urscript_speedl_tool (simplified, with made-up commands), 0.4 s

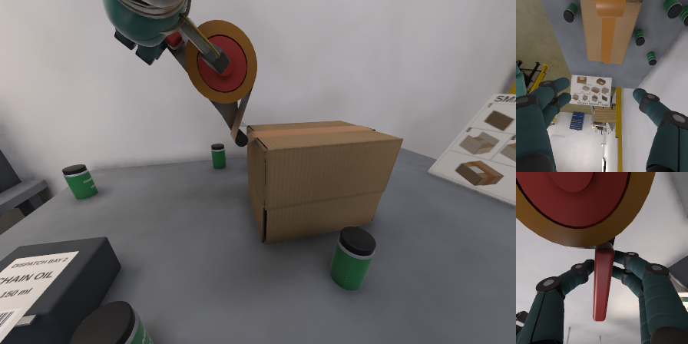R -134 -76 312, -37 -1 93, -63 74 -24, 16, tips 0 -16 145, 12 19 147, -12 16 146. L 5 -217 355, 56 82 8, -24 6 97, 86, tips 0 52 145, 12 -51 146, -12 -51 146. Base. Head 0 26. Camera 1072, 0 44 90, 100 0 0

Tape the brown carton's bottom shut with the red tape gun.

right: speedl(in_tool([-0.015, 0.181, 0.017, -0.11, 0.06, -0.86]), a=5)
right: rq_move(252)
right: set_thumb([0.000, 0.000, 0.000])
right: set_index([0.000, 0.000, 0.000])
right: set_middle([0.000, 0.004, 0.002])
left: speedl(in_tool([0.013, -0.002, 0.063, -0.13, 0.03, 0.08]), a=5)
left: rq_move(82)
left: set_thumb([0.000, 0.000, 0.000])
left: set_index([0.000, 0.000, 0.000])
left: set_middle([0.000, 0.000, 0.000])
set_base([0.000, 0.000, 0.000])
set_head([0.00, 0.00])
